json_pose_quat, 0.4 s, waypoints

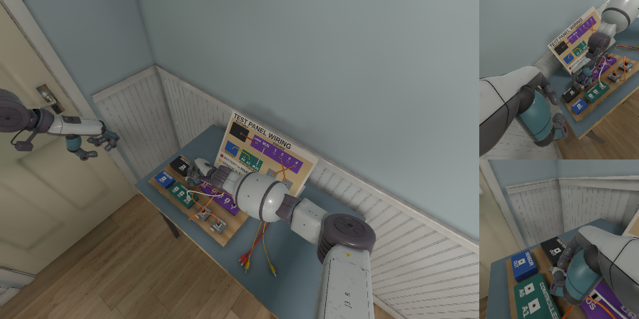R 727 174 54, -15 59 -79, 96 29 3, 2, tips 27 40 134, 27 70 136, 9 56 78. L 600 385 336, 0 1 -100, -76 64 0, 10, tips 25 -37 133, 26 -80 135, 8 -54 93. Base. Camera 233 -125 910, 60 9 -80, 18 -98 3
{"right": {"position": [0.727, 0.174, 0.054], "rotation": [0.251, -0.559, -0.763, -0.205], "gripper": 0.002, "thumb": [0.027, 0.040, 0.134], "index": [0.027, 0.070, 0.136], "middle": [0.009, 0.056, 0.078]}, "left": {"position": [0.600, 0.385, 0.336], "rotation": [0.002, -0.421, 0.907, 0.002], "gripper": 0.010, "thumb": [0.025, -0.037, 0.133], "index": [0.026, -0.080, 0.135], "middle": [0.008, -0.054, 0.093]}, "base": [0.000, 0.000, 0.000]}

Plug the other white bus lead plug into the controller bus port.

{"right": {"position": [0.728, 0.174, 0.041], "rotation": [0.252, -0.559, -0.763, -0.204], "gripper": 0.000, "thumb": [0.025, 0.043, 0.132], "index": [0.027, 0.067, 0.134], "middle": [0.009, 0.055, 0.082]}}
